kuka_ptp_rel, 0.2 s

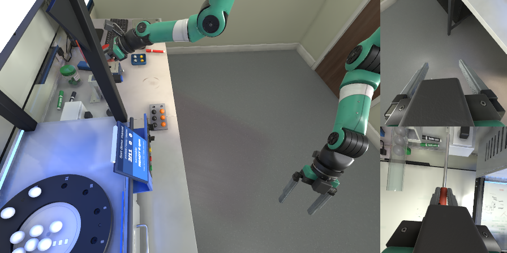R joints 81 2 74 59 -24 114, 159 -648 313, 48 -77 -42, 85 53 -1, 17. L joints 0 -6 77 0 -42 0, 329 200 180, 48 0 -88, 0 -100 0, 80. Torso joints 531. Base. Camera 566 -114 760, -53 -15 -83, -37 93 7

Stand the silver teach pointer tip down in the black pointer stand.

R: PTP_REL {A1 -0.02, A2 0.28, A3 -1.26, A4 1.99, A5 0.49, A6 -2.15}
R: GRIP(0.0)
L: PTP_REL {A1 0.02, A2 0.38, A3 -1.41, A4 0.02, A5 1.03, A6 -0.03}
SET_torso({t1 -18.1})
